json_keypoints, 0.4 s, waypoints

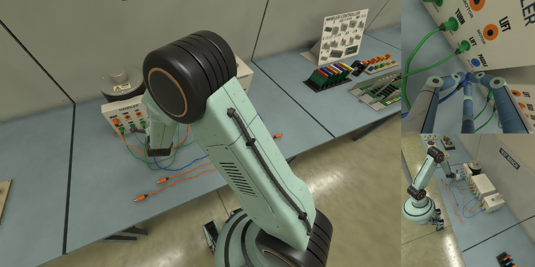R 544 215 71, 82 0 -58, 29 -87 40, 10, tips 0 -15 146, 9 5 145, -13 7 146. Base. Head -22 55. Camera 39 183 669, 53 -22 -82, -38 -93 0
{"arm": {"points": [445.8, 214.4, 139.9, 539.5, 228.0, 64.7, 548.2, 202.0, 76.8], "thumb": [0.0, -14.7, 146.2], "index": [8.6, 4.6, 144.8], "middle": [-12.7, 7.0, 146.4]}, "base": [0.0, 0.0, 0.000], "head": [-0.385, 0.961]}

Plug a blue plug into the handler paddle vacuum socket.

{"arm": {"points": [467.8, 217.7, 130.5, 563.3, 222.4, 57.4, 568.3, 204.8, 65.4], "thumb": [0.0, -12.3, 144.9], "index": [8.5, 4.5, 144.8], "middle": [-9.0, 3.2, 144.5]}}
